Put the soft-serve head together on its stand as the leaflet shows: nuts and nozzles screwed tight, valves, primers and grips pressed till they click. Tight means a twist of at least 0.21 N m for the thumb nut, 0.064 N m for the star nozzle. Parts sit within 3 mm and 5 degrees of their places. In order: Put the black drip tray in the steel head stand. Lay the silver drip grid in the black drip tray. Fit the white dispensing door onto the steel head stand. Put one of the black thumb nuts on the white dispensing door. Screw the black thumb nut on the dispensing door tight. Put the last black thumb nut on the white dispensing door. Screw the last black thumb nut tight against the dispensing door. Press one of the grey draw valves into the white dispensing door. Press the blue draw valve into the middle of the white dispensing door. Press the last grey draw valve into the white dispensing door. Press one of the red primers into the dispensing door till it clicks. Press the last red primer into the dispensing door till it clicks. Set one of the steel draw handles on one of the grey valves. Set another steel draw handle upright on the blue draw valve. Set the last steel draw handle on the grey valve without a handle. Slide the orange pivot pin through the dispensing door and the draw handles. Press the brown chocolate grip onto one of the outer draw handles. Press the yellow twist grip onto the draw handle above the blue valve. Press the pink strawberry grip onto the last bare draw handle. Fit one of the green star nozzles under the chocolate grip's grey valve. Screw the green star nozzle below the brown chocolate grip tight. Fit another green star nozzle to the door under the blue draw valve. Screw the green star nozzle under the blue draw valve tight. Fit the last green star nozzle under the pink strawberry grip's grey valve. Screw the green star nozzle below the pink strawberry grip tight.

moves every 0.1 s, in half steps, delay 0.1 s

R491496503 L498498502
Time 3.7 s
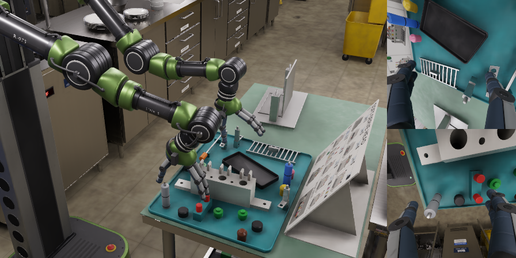C532 R489702494500600501589501455126t500425646i512574647m488574647e427616511 L539702563543588478422548539126t500575645i512426647m488426647e452648607

hold
hold
hold
hold
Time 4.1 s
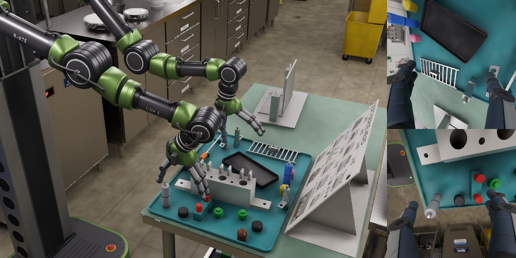C532 R489702494500600501589500455126t500425646i512574647m488574647e428615511 L539702563543588478422548539126t500575645i512426647m488426647e452648607

R501482506496506499500e520444500 L487506506498500498500t500495500i500505500m500505500
R510466512490514498500e535418500 L473514515499498494500t500488500i500512500m500512500
R527442517482526497500e537414511 L455526526497496491500t500488500i500512500m500512500
R540428524476534496500e527442521 L440530538496496487500t500489500i500511500m500511500
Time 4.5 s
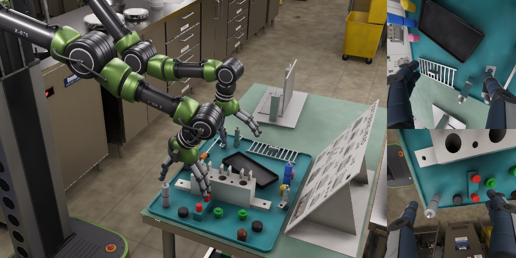C532 R491700494500600497587499451126t500425646i512574647m488574647e431608510 L537703564544587478422550539116t500567646i512434647m488434647e450650608

R551422523475540493500e520460524 L421538555495494485500t500490500i500511500m500511500
R537442519483530495500e513480519 L411542567495494485500t500492499i500511500m500511500
L431538557498494489500t500492499i500511500m500511500
L468524531497498491500t500490499i500511500m500511500
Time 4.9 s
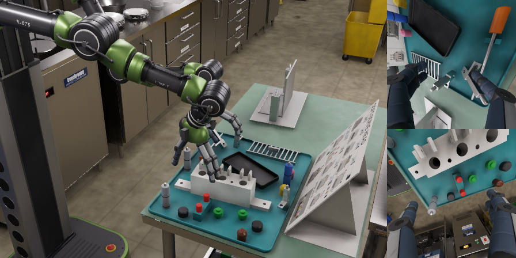C532 R499689497501599485576489435126t500425646i512574647m488574647e434597514 L524708572551583477425556535081t500546646i512448647m488448647e435661616

L488510512t500490500i500511500m500511500
R496498499 L495504503500500498500t500488500i500511500m500511500
L496500501t500488501i500512500m500512500
Lt500488500i500512500m500512500
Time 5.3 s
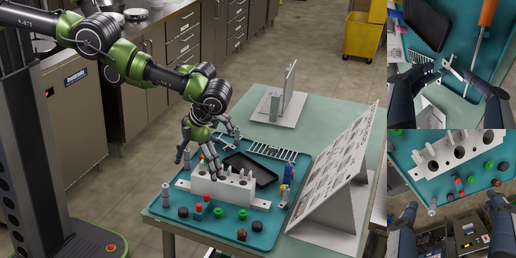C532 R500688497501599484575489435126t500425646i512574647m488574647e435597514 L522710575553581477426558534053t500530646i512460647m488460647e428665619

Lt500495500i500512500m500512500
Lt500495500i500513500m500513500
Lt500497500i500513500m500513500
Lt500495499i500502499m500502499
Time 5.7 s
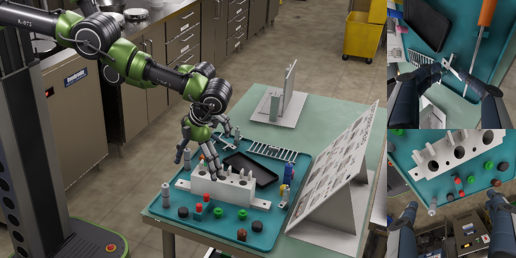C532 R500688497501599484575489435126t500425646i512574647m488574647e435597514 L522710575554581477426558534029t500521646i512475647m488475647e428665619

L498496500t500499500i500503500m500503500
L496496499t500496499i500504499m500504499
Lt500492497i500509498m500509498
Lt500501500i500501500m500501500
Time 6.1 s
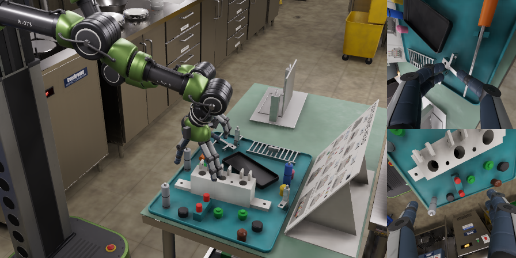C532 R500688497501599484575489435126t500425646i512574647m488574647e435597514 L522710575554581477426558534020t500517645i512480646m488480646e428665619

Li500500501m500500501
hold
hold
L493486503499500496500
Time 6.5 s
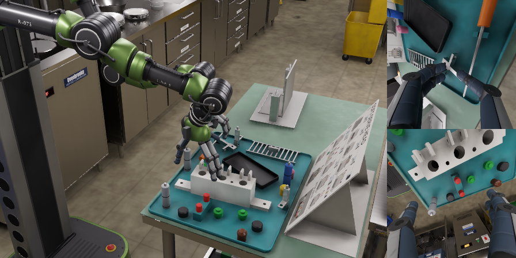C532 R500688497501599484575489435126t500425646i512574647m488574647e435597514 L522710575554581477426558534020t500519645i512481647m488481647e428665619

L487470506496500491500
L480450509493500484500
L474432512491500480500
L467410514488502476500
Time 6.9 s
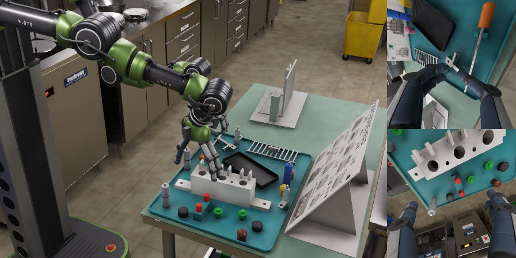C532 R500688497501599484575489435126t500425646i512574647m488574647e435597514 L520704576558577475430563532020t500519645i512482647m488482647e425666621

L460396517487502471500
L446398527487500469500
L432414539489498470500
L408452550492498478500
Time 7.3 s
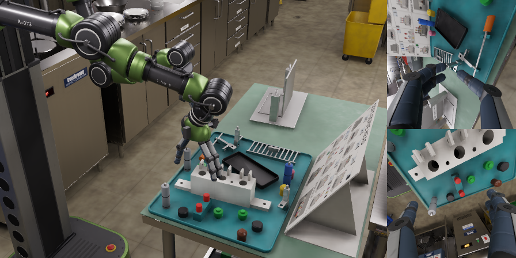C532 R500688497501599484575489435126t500425646i512574647m488574647e435597514 L513687579570565470441576528020t500519645i512482647m488482647e415670626

L390494558498498487500
L384536558502500498500
L389564555507500507500
L397580551507502516500
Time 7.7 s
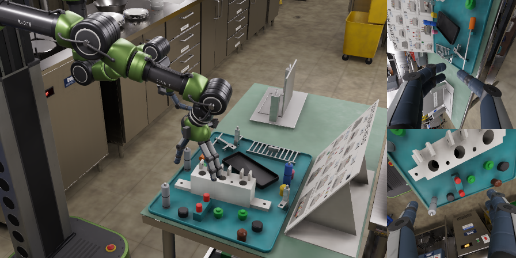C532 R500688497501599484575489435126t500425646i512574647m488574647e435597514 L496687588574560470446580526020t500519645i512482647m488482647e395672636

L404588546508504522500
L407594540510504526500
L408600538510504526500
L408602536511502528500
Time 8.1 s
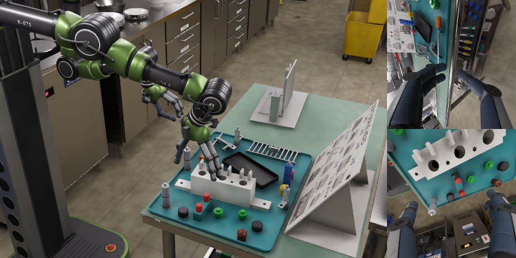C532 R500688497501599484575489435126t500425646i512574647m488574647e435597514 L479702596565570472437571531020t500519645i512482647m488482647e380671643

L408600536511502530500
L408596538510502532500
L409594541510502532500
L407592542512500533500
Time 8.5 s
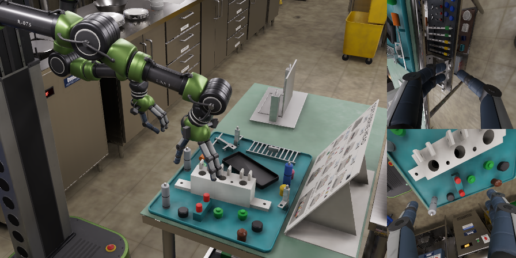C532 R500688497501599484575489435126t500425646i512574647m488574647e435597514 L463720602552582475426557536020t500519645i512482647m488482647e371668647

L405590544514500533500
L405584544514498533500
L408578547514498533500
L419564542515498531500
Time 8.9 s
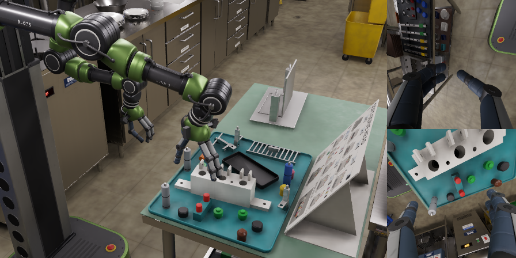C532 R500688497501599484575489435126t500425646i512574647m488574647e435597514 L447736610535592482417539540020t500519645i512482647m488482647e366666650

L432552539513498527500
L445538533513498521500
L457528527509498516500
L473516515506498509500
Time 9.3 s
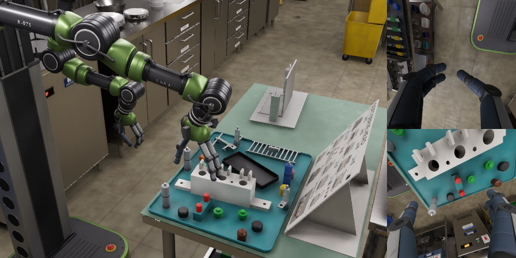C532 R500688497501599484575489435126t500425646i512574647m488574647e435597514 L436745616521597490412523541020t500519645i512482647m488482647e364666650

L486506508
hold
hold
hold
R498496502
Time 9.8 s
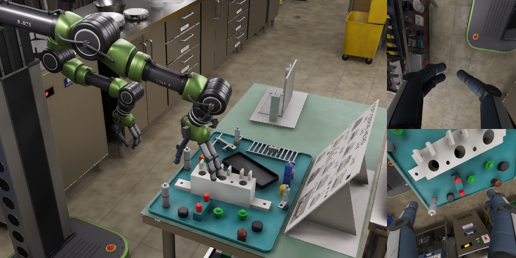C532 R500688497501599484575489435126t500425646i512574647m488574647e435597514 L433746618518598492411520541020t500519645i512482647m488482647e363665650

R504492501498502498500
R520482500495508493500
R539470499490516486500
R559456500488524477500
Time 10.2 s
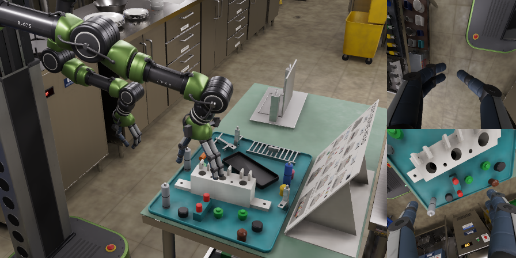C532 R502687497503598483573486433126t500425646i512574647m488574647e434599515 L434746618518598492411520541020t500519645i512482647m488482647e364665650

R575440503487532471500e502506513
R586422507486538467500e497514516
R591406512489546461500e496528520
R592390521491550458500
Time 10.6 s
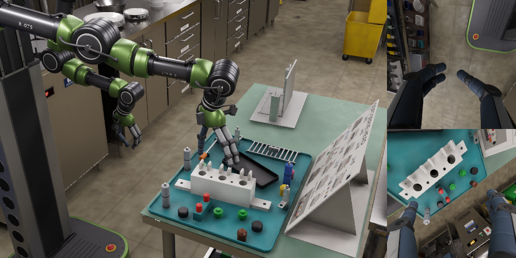C532 R516676498514595473555470422126t500425646i512574647m488574647e434601517 L434746618518598492411520541020t500519645i512482647m488482647e364666650

R586376528498554455500
R576366538505554452500
R565360546511554451500
R551356554517552452500
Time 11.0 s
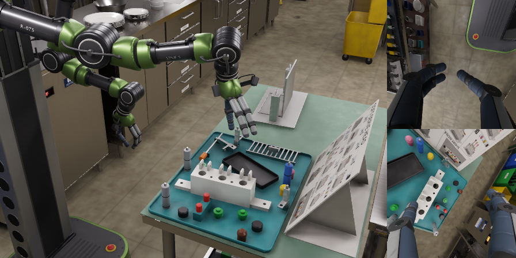C532 R531655503529589466519460411126t500425646i512574647m488574647e434606521 L434746618518598492411520541020t500519645i512482647m488482647e363666650

R534358559522550455500
R521364563526544458500
R507376564529538463500
R500388559528530466500
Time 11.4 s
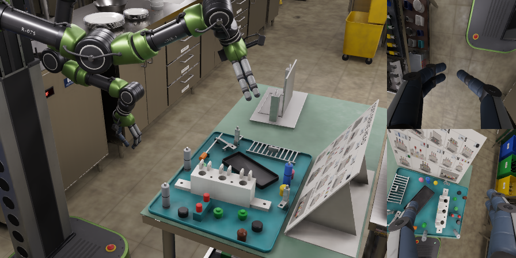C532 R538632513541585467483471406126t500425646i512574647m488574647e433611525 L434746618518598492411520541020t500519645i512482647m488482647e363666650

R492404554527524472500
R490422545524518478500
R488442532519512485500
R490466521512508490500
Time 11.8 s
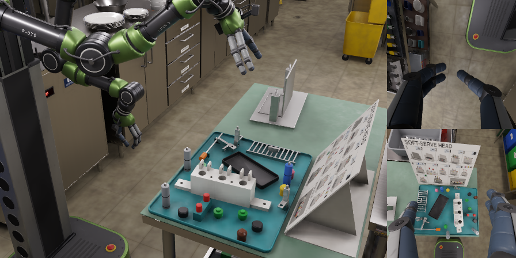C532 R538616522550582473466490406126t500425646i512574647m488574647e432615528 L434746618518598492411520541020t500519645i512482647m488482647e364666650

hold
hold
hold
hold
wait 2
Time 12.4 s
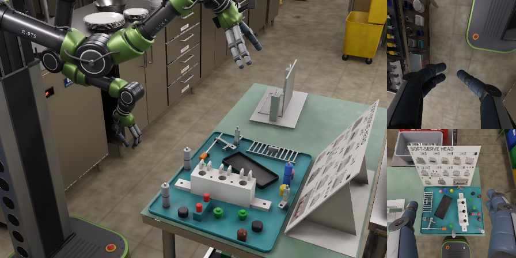C532 R537613524552582475464495407126t500425646i512574647m488574647e431616528 L434746618518598492411520541020t500519645i512482647m488482647e364666650

R492496499
hold
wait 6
R496494499 L496496499
R496482499e502482498 L496484499e500486500
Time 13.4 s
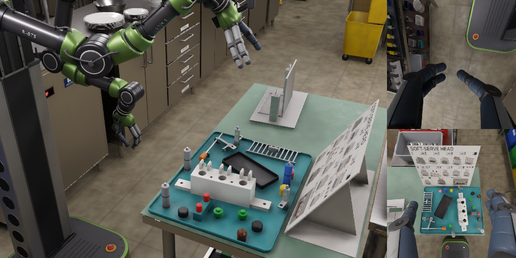C532 R537613524552582475464495407126t500425646i512574647m488574647e431616528 L434746618518598492411520541020t500519645i512482647m488482647e364666650

R496466499e502464498 L498468500e502468498
R496448499e502448498 L498448500e502452498
R496436499e504438499 L498436500e500446500
R496434499e504438499 L498434500e500446500
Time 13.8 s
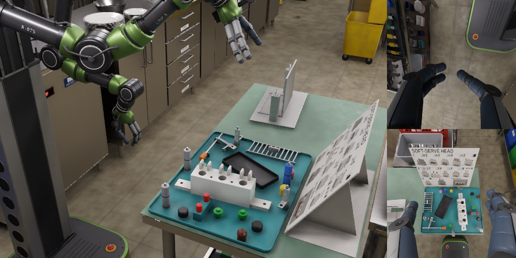C532 R537608524552582475464495407126t500425646i512574647m488574647e431611528 L434741618518598492411520541020t500519645i512482647m488482647e363661650

R496436499e504438499 L498438500e500448500
R496446499e502444498 L498446500e502448498
R498448500e500446500 L498448500e502448498
R496448499e500446500 L498448500e502448498
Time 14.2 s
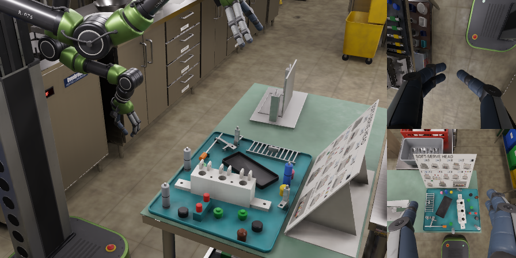C532 R537597524552582475464495407126t500425646i512574647m488574647e432601528 L433731618518598492411520541020t500519645i512482647m488482647e363652650

R496450499e500448500 L498450500e502448498
R496460499e498454500 L498460500e505450497
R496476499
hold
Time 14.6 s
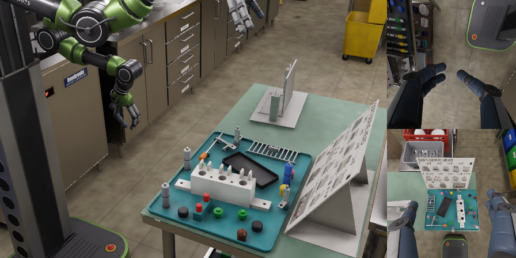C532 R537589524552582475464495407126t500425646i512574647m488574647e431593528 L434723618518598492411520541020t500519645i512482647m488482647e363643650

hold
L498496500
hold
hold
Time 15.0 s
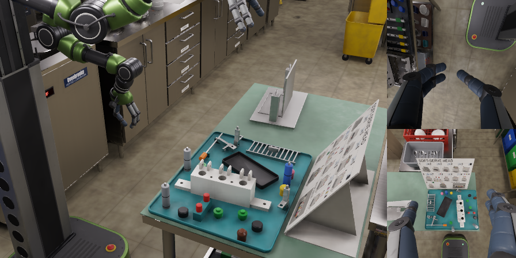C532 R537588524552582475464495407126t500425646i512574647m488574647e431591528 L434722618518598492411520541020t500519645i512482647m488482647e364641650

hold
B502501502
B507505508
B514511518
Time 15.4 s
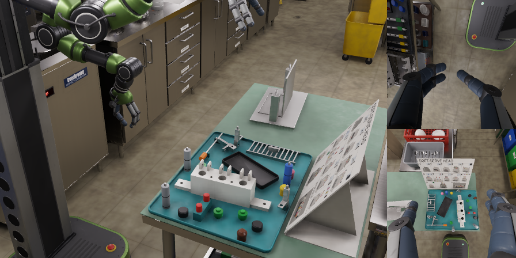C532 R537588525552582475464495407126t500425646i512574647m488574647e431591528 L434721618518598492411520540020t500519645i512482647m488482647e364641650

B521516527
B528522536
B535527544
B540532551
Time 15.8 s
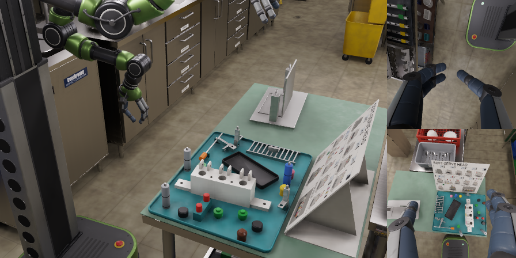C532 R554588543555582481473495404126t500425646i512574647m488574647e447591536 L443721627519598494407520532020t500519645i512482647m488482647e370641653

B545536557
B548539562
B551542566
B552544569
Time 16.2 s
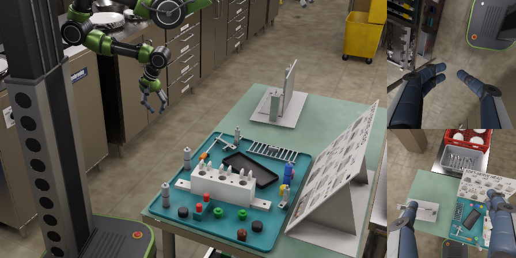C532 R586588585557582490490495401126t500425646i512574647m488574647e478591559 L461721649519598497403520516020t500519645i512482647m488482647e383641661

B553544571
B553544571
B553543569
B551542566
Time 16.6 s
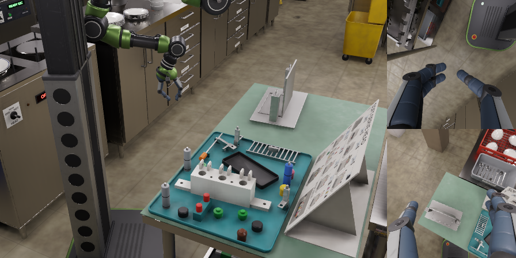C532 R611588643558582502511495401126t500425646i512574647m488574647e511591593 L476721679520598501402520495020t500519645i512482647m488482647e397641673

B548539562
B544536557
B539531551
B534527544
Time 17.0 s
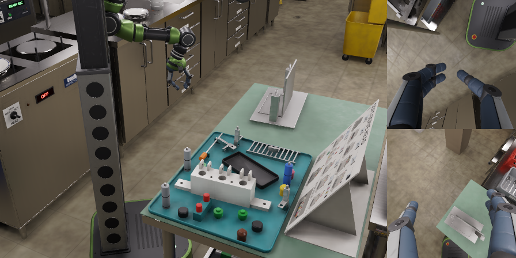C532 R624588696556582512528495404126t500425646i512574647m488574647e535592630 L484722706519598504405519477020t500519645i512482647m488482647e408641687

B528521535
B521516527
B514510518
B507505508
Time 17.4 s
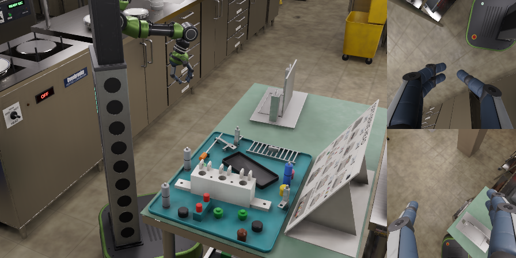C532 R626588725555582518538495408126t500425646i512574647m488574647e545592653 L486722722519598506407520468020t500519645i512482647m488482647e412641696

hold
hold
hold
hold
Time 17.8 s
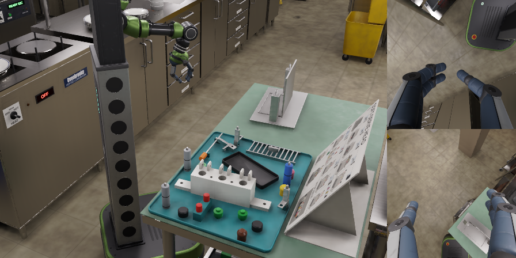C532 R626588726555582518538495408126t500425646i512574647m488574647e547592656 L486721722519598507408520467020t500519645i512482647m488482647e413641697

hold
hold
hold
hold
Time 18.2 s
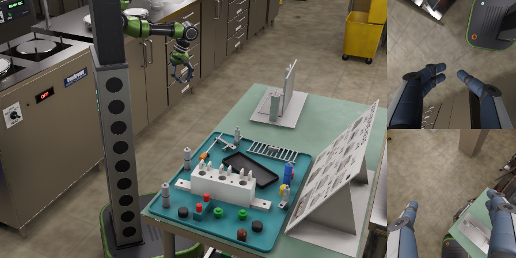C532 R626588727555582518538495408126t500425646i512574647m488574647e547591656 L487721723518598506408520467020t500519645i512482647m488482647e414641697

hold
R507504481497500495500t500506500i500494500m500494500
R522514467493498493500t500512500i500488500m500488500
R542528449488498488500t500511500i500489500m500489500
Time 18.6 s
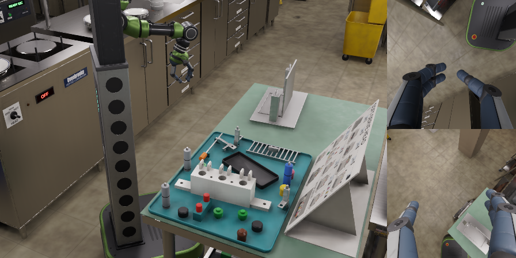C532 R627588725556581517538493408125t500428646i512570647m488570647e547592656 L486721723519598507408520467020t500519645i512482647m488482647e413641697

R555536431485498483500t500511499i500490499m500490499
R561546411479496480500t500511500i500489500m500489500
R561550397476494477500t500511500i500489500m500489500
R559550387471494479500t500512500i500488500m500488500
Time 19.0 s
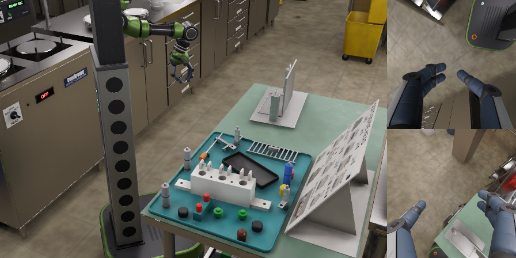C532 R636595714563577511539481410095t500443646i512556647m488556647e548595652 L487721723519598506408520467020t500519645i512482647m488482647e414641697

R558552382471492479500t500511500i500489500m500489500
R553552384469492480500t500511500i500489500m500489500
R549554383469490480500t500512500i500488500m500488500
R546554380467490482500t500512500i500488500m500488500
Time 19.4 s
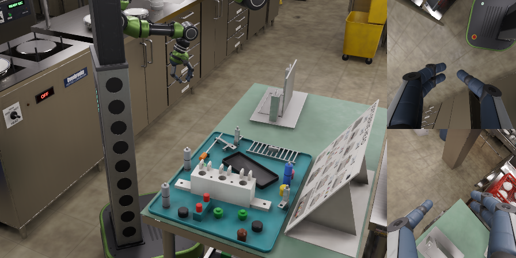C532 R647604694572569502539461417069t500457646i512542647m488542647e549602643 L486721723519598507408520467020t500519645i512482647m488482647e413641697

R542554378466490484500t500512500i500488500m500488500
R539554375466488486500t500512500i500488500m500488500
R533558374465488490500t500512500i500488500m500488500
R525560372465486492500t500506499i500495499m500495499
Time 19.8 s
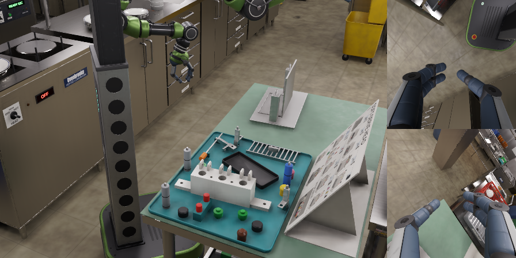C532 R655613673579561494540442429040t500471646i512528647m488528647e548609635 L486721723519598507408520467020t500519645i512482647m488482647e413641697

R519558373465486492500t500503500i500497500m500497500
R512560374465486494500t500505499i500496499m500496499
R506560375464484498500t500512497i500491498m500491498
R498562376464484500500t500502500i500499500m500499500
